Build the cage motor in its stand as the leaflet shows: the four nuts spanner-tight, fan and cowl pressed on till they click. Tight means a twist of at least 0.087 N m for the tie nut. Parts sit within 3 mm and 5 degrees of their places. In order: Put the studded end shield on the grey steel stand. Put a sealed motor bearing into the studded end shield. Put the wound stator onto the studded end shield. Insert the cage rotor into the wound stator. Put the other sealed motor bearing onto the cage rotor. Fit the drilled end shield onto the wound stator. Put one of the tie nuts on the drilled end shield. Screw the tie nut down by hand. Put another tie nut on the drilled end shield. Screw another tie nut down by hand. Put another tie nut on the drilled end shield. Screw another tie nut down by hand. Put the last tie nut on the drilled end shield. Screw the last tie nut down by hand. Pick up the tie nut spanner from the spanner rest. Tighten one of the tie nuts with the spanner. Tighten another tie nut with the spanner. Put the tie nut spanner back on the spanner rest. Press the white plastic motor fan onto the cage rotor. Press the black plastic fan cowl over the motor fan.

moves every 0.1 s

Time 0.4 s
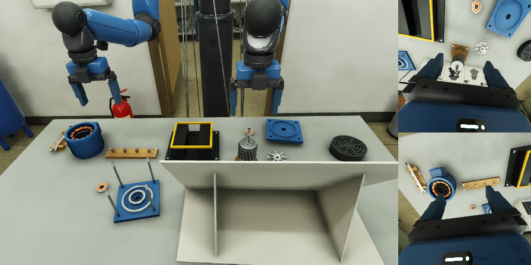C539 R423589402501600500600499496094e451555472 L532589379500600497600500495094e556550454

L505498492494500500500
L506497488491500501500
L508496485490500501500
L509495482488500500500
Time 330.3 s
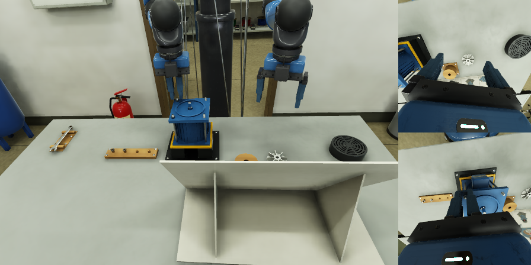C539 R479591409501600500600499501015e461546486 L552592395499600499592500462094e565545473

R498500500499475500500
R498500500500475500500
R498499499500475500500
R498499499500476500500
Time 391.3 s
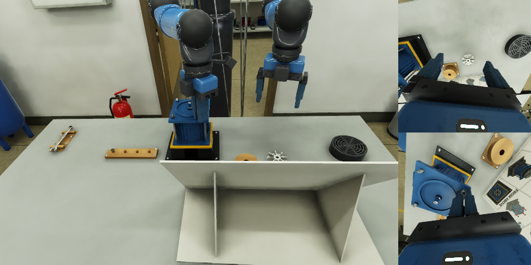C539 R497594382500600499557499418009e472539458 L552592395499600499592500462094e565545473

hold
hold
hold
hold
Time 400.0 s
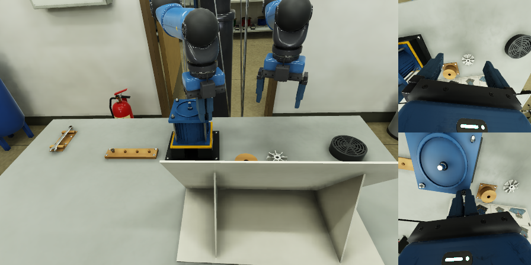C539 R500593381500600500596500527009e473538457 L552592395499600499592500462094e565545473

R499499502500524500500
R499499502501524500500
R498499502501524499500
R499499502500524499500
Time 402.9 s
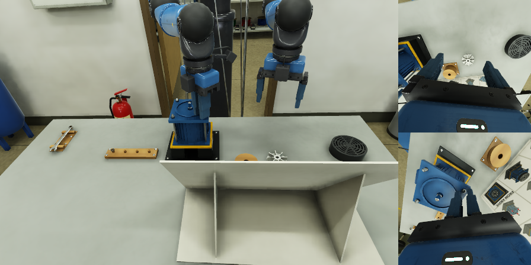C539 R498591382501600499563499423015e472539458 L552592395499600499592500462094e565545473

R501500499500485500500
R502500499500480500500
R502499499500476500500
R501500500500475500500
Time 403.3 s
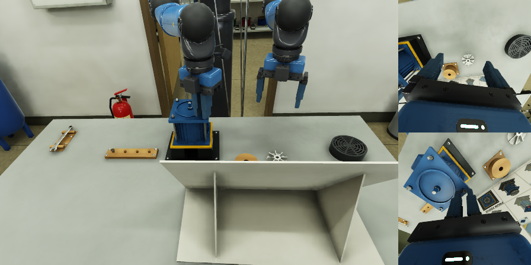C539 R499591382501600499585499447015e472538458 L552592395499600499592500462094e565545473

R501500500500475500500
R502500500500475500500
R502499500500475500500
R501500500500476500500
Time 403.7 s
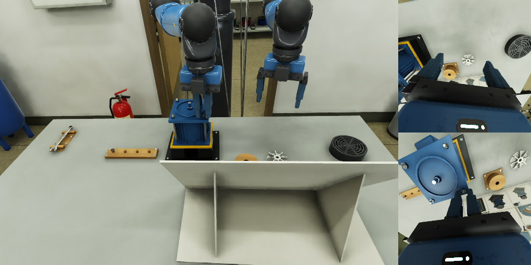C539 R500591382501600500598499483015e472538457 L552592395499600499592500462094e565545473

R501500500500476500500
R502500500500475501500
R502499500500475501500
R502499500500475500500
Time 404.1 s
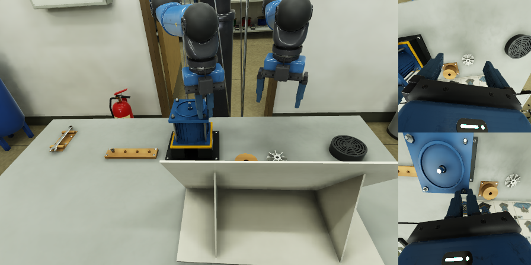C539 R500591382500600500598500521015e473538457 L552592395499600499592500462094e565545473

R502499501500475500500
R502500501500475500500
R501500501500476500500
R501500501500475500500
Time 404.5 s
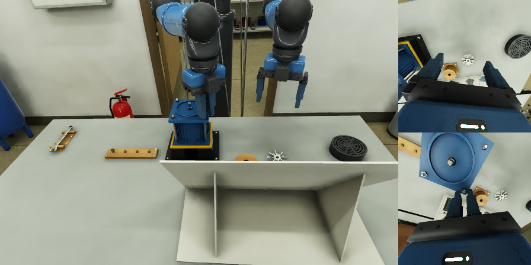C539 R501591382500600500583500556015e473538457 L552592395499600499592500462094e565545473

R501500501500475500500
R501500502500475500500
R501500502500475500500
R501499502500475500500
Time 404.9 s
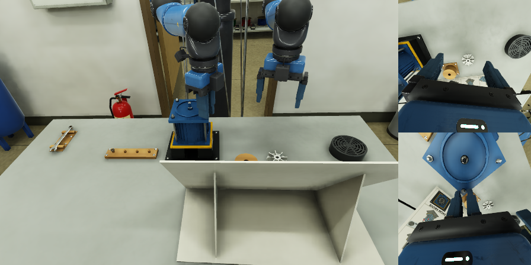C539 R501591383500600500555500583015e473538457 L552592395499600499592500462094e565545473

R501499501500476500500
R501500501500476500500
R501500502500475500500
R501500502500475500500
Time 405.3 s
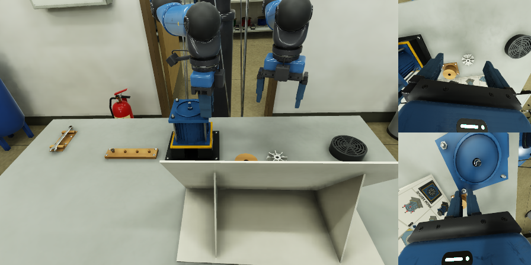C539 R502591383500600501525499597015e473538458 L552592395499600499592500462094e565545473

R501500502500475500500
R500500503500475500500
R500500503500475500500
R499500502500475500500
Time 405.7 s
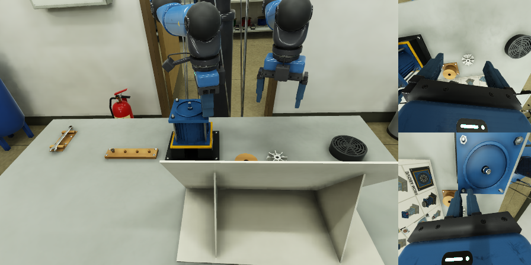C539 R502591385500600501482499598015e473539459 L552592395499600499592500462094e565545473

R499500501500475500500
R499500501500476500500
R500500501500478500500
R500499501500483500500
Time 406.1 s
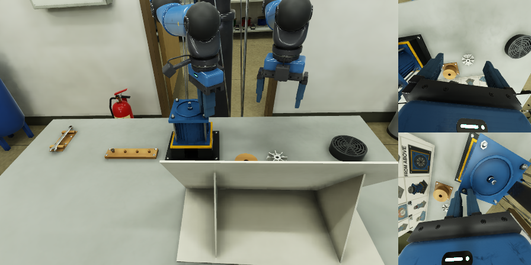C539 R501591385500600501449499586015e473539459 L552592395499600499592500462094e565545473

R500500501500489500500
R500502501500494500500
R500504501
R500505500
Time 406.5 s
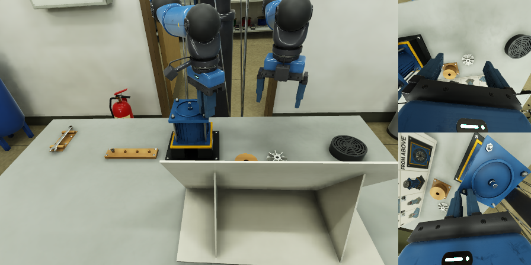C539 R501592385500600501442499582015e473539459 L552592395499600499592500462094e565545473

R499504500
hold
hold
R500500500
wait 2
R500500500500500500497
R500500500500500500496
hold
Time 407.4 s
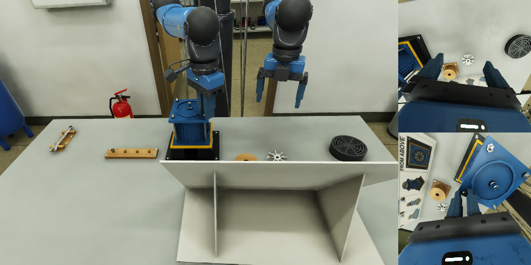C539 R501593385500600501442499582015e473539459 L552592395499600499592500462094e565545473

hold
hold
R500499500500500500497
hold
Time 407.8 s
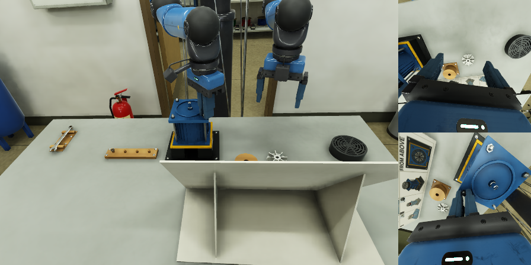C539 R501593385500600501442499582010e473539459 L552592395499600499592500462094e565545473

hold
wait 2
R501499500500505500496
R501499499500511500509
R501499499500517500500
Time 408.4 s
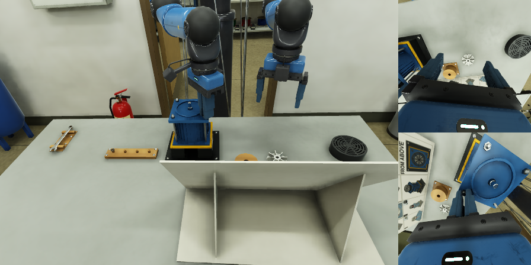C539 R501593385500600501447499585009e473539459 L552592395499600499592500462094e565545473

R501500499499521500500
R501500499499523500500
R501500499500524500500
R501500499500524500500
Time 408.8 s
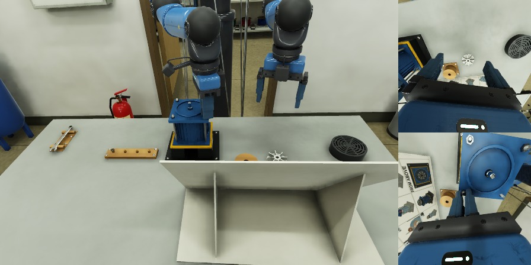C539 R502593384500600500482499598010e473539459 L552592395499600499592500462094e565545473

R501500499500524500500
R501500499500524500500
R501500499500524500500
R501499500500524500500
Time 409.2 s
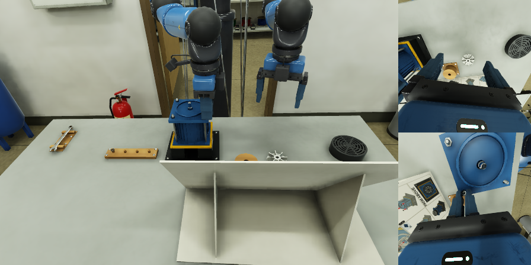C539 R502593383500600500519500598010e473538458 L552592395499600499592500462094e565545473

R500499500500523499500
R500499500500523499500
R500500500501524500500
R500499500501524500500
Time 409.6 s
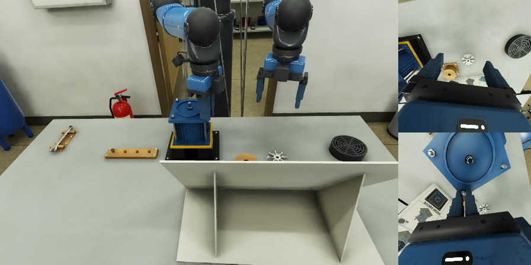C539 R501593383500600500549500587010e473538458 L552592395499600499592500462094e565545473

R499499501500524500500
R499499501500524500500
R499499501500524500500
R499499501500524500500
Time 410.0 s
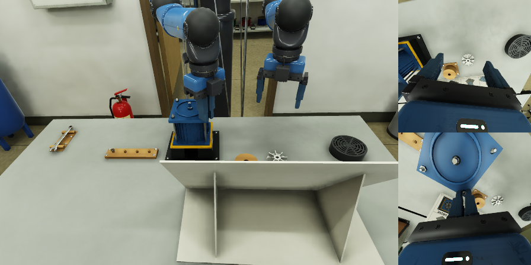C539 R501593382500600500580500560010e473538457 L552592395499600499592500462094e565545473

R499500501501524500500
R499500501501523500500
R499500501500523500500
R499500501500524500500
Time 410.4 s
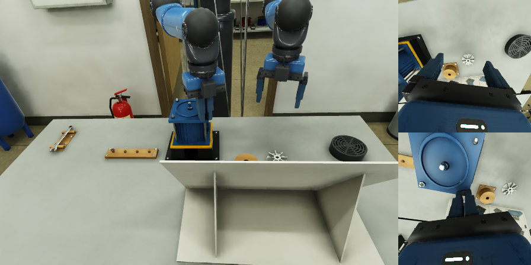C539 R500593382500600500596500528010e473538457 L552592395499600499592500462094e565545473

R499500501500524499500
R499500502500524499500
R499500502501524500500
R499500502501524500500
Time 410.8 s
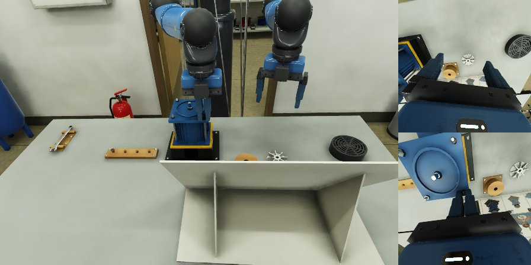C539 R499593382500600500600499491010e473538457 L552592395499600499592500462094e565545473

R499500502500524500500
R499500502500524500500
R499500502500524500500
R500500502500524499500
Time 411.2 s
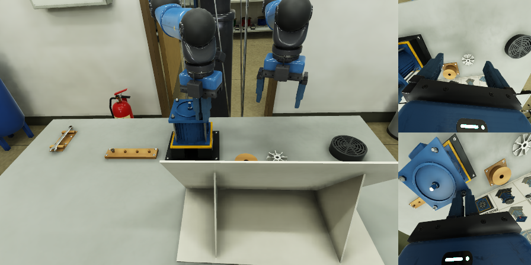C539 R499593382500600499591500459010e472538458 L552592395499600499592500462094e565545473

R500500502501524499500
R500500502501523500500
R500500502500522500500
R501500502500519500500
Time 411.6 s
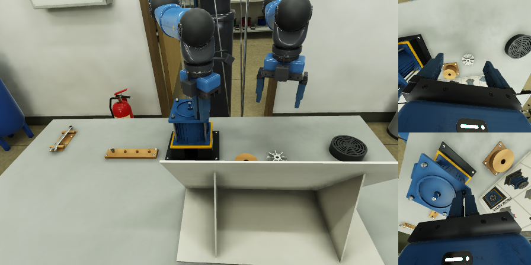C539 R498593382500600499568499426010e472538458 L552592395499600499592500462094e565545473

R501500502500513500500
R501500502500507500500
R502500501
hold
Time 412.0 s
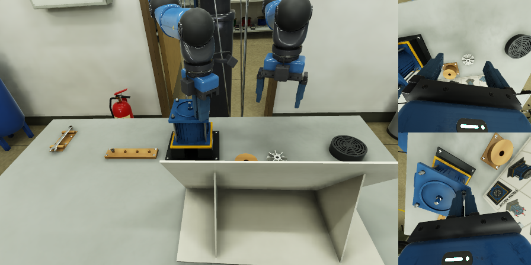C539 R498593383500600499557500418010e472539458 L552592395499600499592500462094e565545473

hold
R502500501500499499514
R502500501500499499505
hold
hold
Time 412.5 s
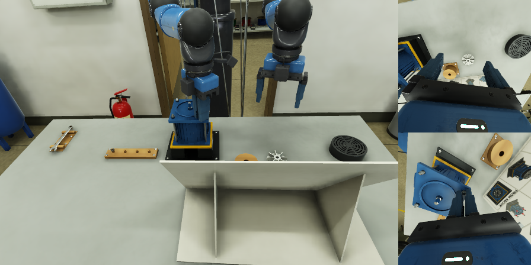C539 R498593383500600499557499418010e472539458 L552592395499600499592500462094e565545473

hold
R500500502501500500497
hold
hold
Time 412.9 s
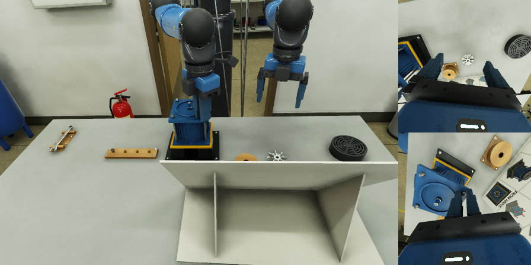C539 R499593383500600500557499418015e472539458 L552592395499600499592500462094e565545473

R499499500
R499496500500499500497
R499494500
R499494501500497500500
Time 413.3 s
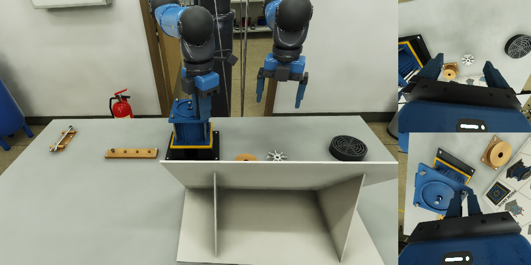C539 R498592383501600499558499418018e472539458 L552592395499600499592500462094e565545473

R500495501500494500500
R500498500500490500500
R500500499500485500500
R501500499500480500500
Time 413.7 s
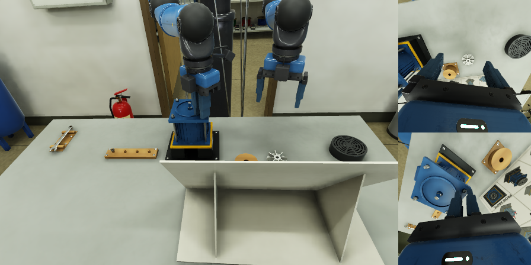C539 R498591383501600500570499428015e472538458 L552592395499600499592500462094e565545473

R502500499500476500500
R502500499500475500500
R501500499500475500500
R501499500500475500500
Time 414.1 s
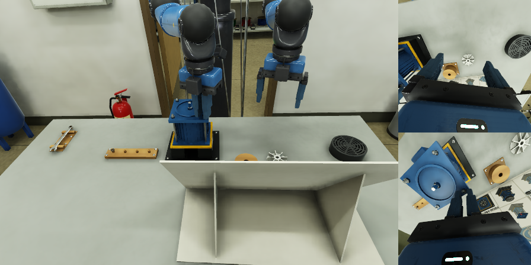C539 R499591382501600500591499459015e472538457 L552592395499600499592500462094e565545473

R501499500500475500500
R502500499500475500500
R502500499500476500500
R501500500500476500500
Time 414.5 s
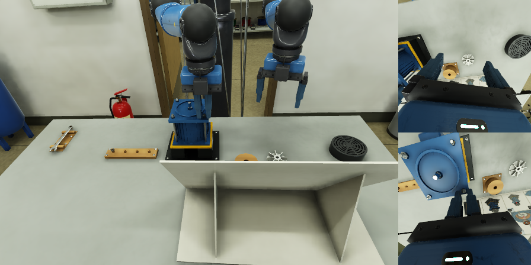C539 R500591382501600500600499497015e473538457 L552592395499600499592500462094e565545473

R501500501500475500500
R501500501500475500500
R501500501500475500500
R502499501500475500500
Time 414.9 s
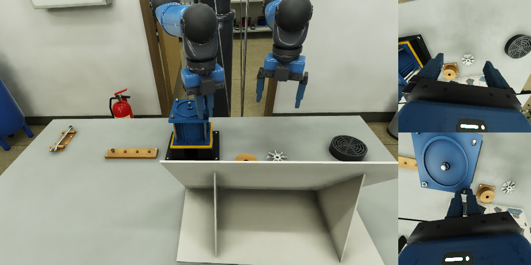C539 R500591382501600501595499530015e473538457 L552592395499600499592500462094e565545473

R502499501500475500500
R502499501500475500500
R502499501500475500500
R501499501499475500500
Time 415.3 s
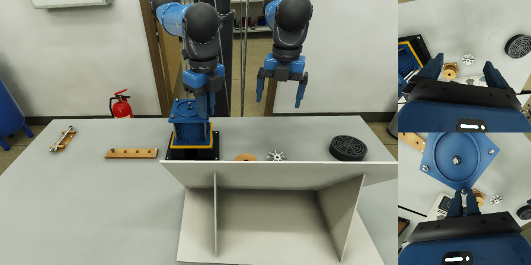C539 R501591383501600501574499568015e473538457 L552592395499600499592500462094e565545473

R501500501499476500500
R501501502500476500500
R501500502500475500500
R501500502500475500500
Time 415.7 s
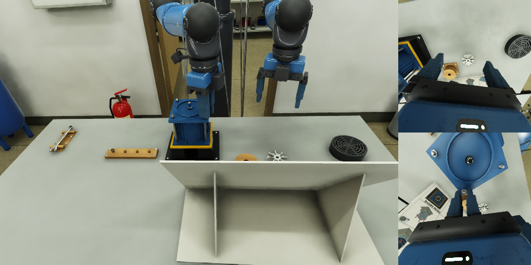C539 R501591383500600500543499590015e473538458 L552592395499600499592500462094e565545473

R501499502500475500500
R501499502500475500500
R501500502500475500500
R500500502500475500500
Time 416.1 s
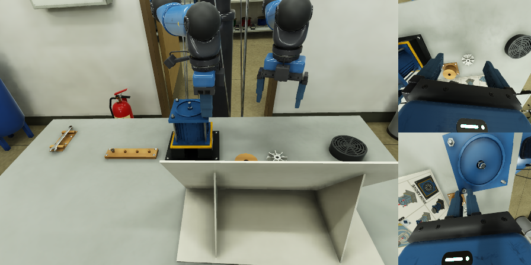C539 R502591384500600501506499600015e473538458 L552592395499600499592500462094e565545473

R500500502500475500500
R499500502500476500500
R499500502500475500500
R499500502500475500500
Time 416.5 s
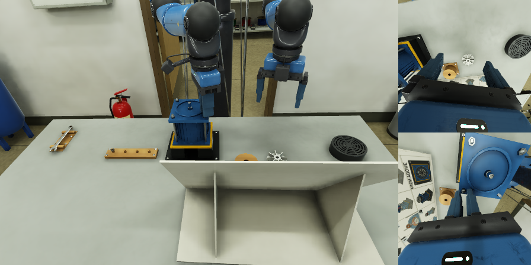C539 R501591385500600501468499595015e473539459 L552592395499600499592500462094e565545473

R500500501500478500500
R500500501500484500500
R500500501500489500500
R500502501500494500500
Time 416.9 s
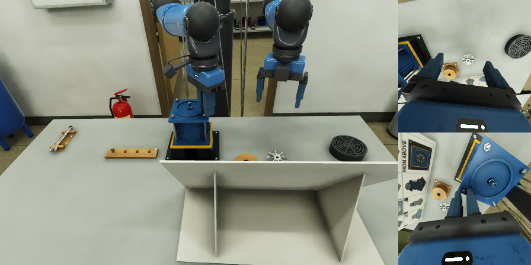C539 R501591385500600501444499583015e473539459 L552592395499600499592500462094e565545473

R500504500
R500505500
R499503500
hold
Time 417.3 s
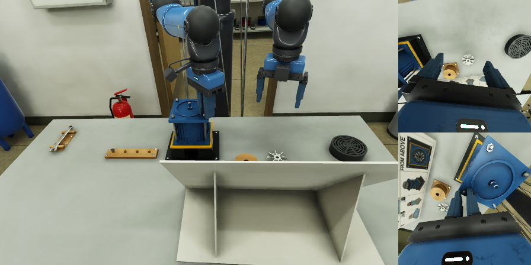C539 R501593385500600501443499582015e473539459 L552592395499600499592500462094e565545473

R500500501
hold
hold
R500500500500499500497
hold
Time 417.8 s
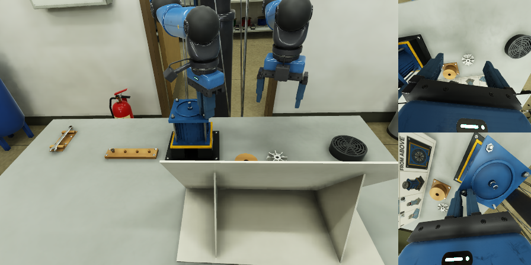C539 R501593385500600501443499582015e473539460 L552592395499600499592500462094e565545473

hold
hold
hold
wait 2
R500500500500500500497
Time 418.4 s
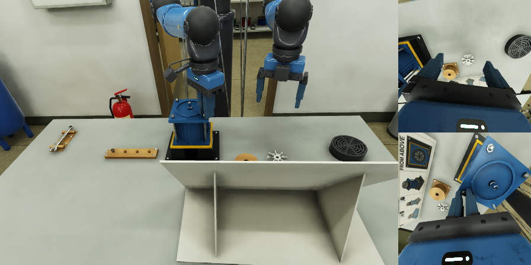C539 R501593385500600501442499581012e473539460 L552592395499600499592500462094e565545473

hold
hold
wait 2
R500500500500505500496
R500500500500511500500
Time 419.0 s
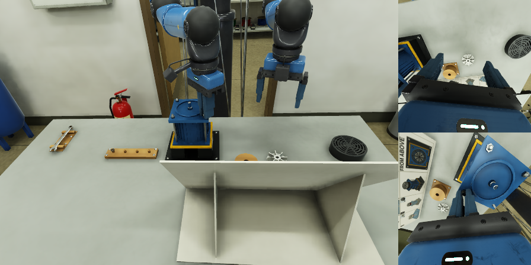C539 R501593385500600501443499582009e473539459 L552592395499600499592500462094e565545473

R501500499500518500500
R501500499500522500509
R501500499500523500500
R501500499500524500500
